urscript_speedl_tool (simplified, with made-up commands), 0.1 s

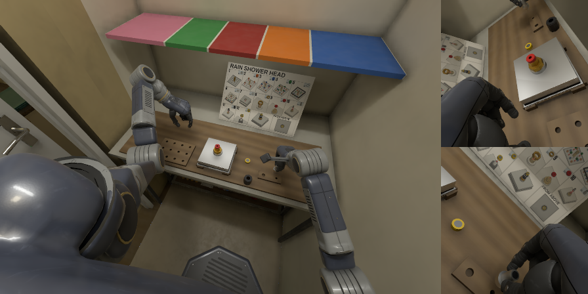R 224 576 345, 0 100 0, 11 0 99, 4, tips 15 33 125, 16 59 126, 7 45 62, -10 43 56, -22 42 51. L -162 534 530, 0 100 0, -100 0 8, 20, tips 15 -22 124, 15 -72 125, 6 -43 74, -10 -40 66, -21 -39 60. Camera 689, 0 80 61, 100 0 0

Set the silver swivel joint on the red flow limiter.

right: speedl(in_tool([0.085, 0.034, -0.083, 0.00, -0.01, -0.12]), a=5)
right: rq_move(255)
right: set_thumb([0.000, 0.000, 0.000])
right: set_index([0.000, 0.000, 0.000])
right: set_middle([0.000, 0.000, 0.000])
right: set_ring([0.000, 0.000, 0.000])
right: set_little([0.000, 0.000, 0.000])
left: speedl(in_tool([0.000, 0.000, 0.000, 0.00, 0.00, 0.00]), a=5)
left: rq_move(203)
left: set_thumb([0.000, 0.000, 0.000])
left: set_index([0.000, 0.000, 0.000])
left: set_middle([0.000, 0.000, 0.000])
left: set_ring([0.000, 0.000, 0.000])
left: set_little([0.000, 0.000, 0.000])
